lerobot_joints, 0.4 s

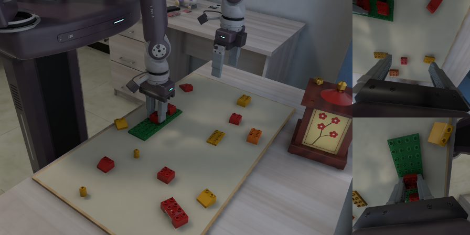R joints -47 48 35 90 1 6 -45, 297 66 36, 0 1 -100, -100 -1 0, 31. L joints 10 31 23 106 0 20 -10, 414 251 169, 0 0 -100, 0 100 0, 94. Torso joints 751. Base. Camera 791 -567 583, -46 69 -57, 81 58 5
{"right_j1.pos": -47.0, "right_j2.pos": 48.1, "right_j3.pos": 35.0, "right_j4.pos": 90.3, "right_j5.pos": 1.1, "right_j6.pos": 6.2, "right_j7.pos": -44.9, "right_grip.pos": 33, "left_j1.pos": 9.9, "left_j2.pos": 31.4, "left_j3.pos": 22.7, "left_j4.pos": 105.6, "left_j5.pos": 0.0, "left_j6.pos": 20.3, "left_j7.pos": -9.9, "left_grip.pos": 100, "t1.pos": 751.4, "forward.pos": 0.0, "left.pos": 0.0, "turn_left.pos": 0.0}

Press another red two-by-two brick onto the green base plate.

{"right_j1.pos": -47.0, "right_j2.pos": 48.4, "right_j3.pos": 35.2, "right_j4.pos": 90.0, "right_j5.pos": 2.0, "right_j6.pos": 6.3, "right_j7.pos": -47.6, "right_grip.pos": 0, "left_j1.pos": 9.9, "left_j2.pos": 31.4, "left_j3.pos": 22.7, "left_j4.pos": 105.6, "left_j5.pos": 0.0, "left_j6.pos": 20.4, "left_j7.pos": -9.9, "left_grip.pos": 100, "t1.pos": 751.2, "forward.pos": 0.0, "left.pos": -0.1, "turn_left.pos": 0.0}
